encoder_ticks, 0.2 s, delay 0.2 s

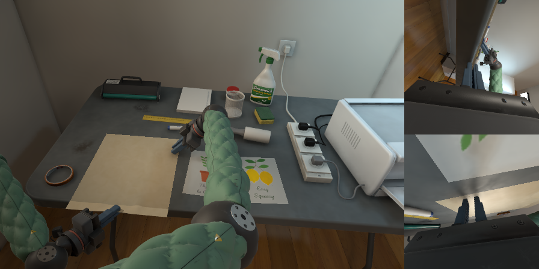R joints 61 -4 -76 47 99 -79 -93, 794 282 16, -45 46 -76, -71 -71 -1, 14. L joints 24 47 -89 125 -53 -98 18, 498 186 5, 95 27 -18, 14 15 98, 2. Torso joints 685. Camera 348 -307 685, 55 55 -63, 74 -67 6
2738,2006,1181,2588,3173,1147,994,14,2322,2577,1034,3465,1445,933,2257,2,685

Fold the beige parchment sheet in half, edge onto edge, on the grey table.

2737,2005,1178,2585,3170,1148,994,14,2327,2607,1080,3534,1595,973,2280,0,684
